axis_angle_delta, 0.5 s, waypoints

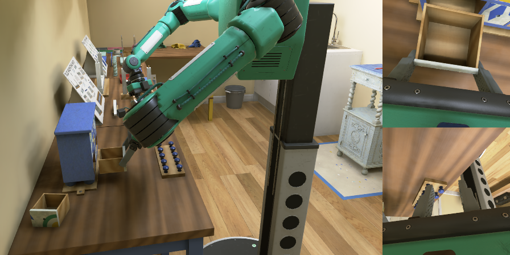R 424 -318 133, -34 37 -86, -73 -69 -1, 41. L 500 38 79, 55 8 -83, 13 -99 -1, 90. Base. Camera 343 1092 625, -7 -92 -39, -100 7 1

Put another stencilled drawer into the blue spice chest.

right position: 0.0 0.0 0.0; rotation: -0.98 -0.16 0.12 0.1
left position: 0.6 0.0 0.0; rotation: -0.07 -0.42 0.90 0.7; gripper: 8.0
base: 0.0 0.0 0.0
